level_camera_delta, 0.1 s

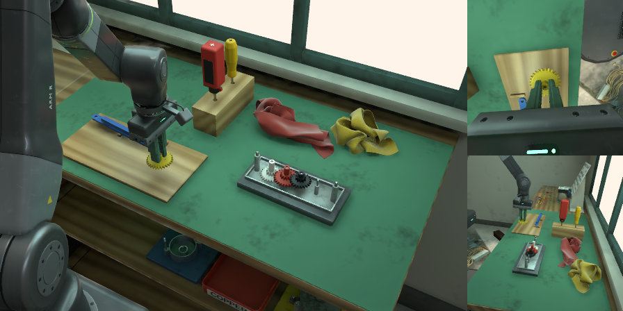R -174 746 807, -1 100 0, -51 0 -86, 12. Base. Camera 826, -1 68 73, 100 1 0

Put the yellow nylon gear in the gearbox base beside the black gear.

R537478493499501499488 B500500500
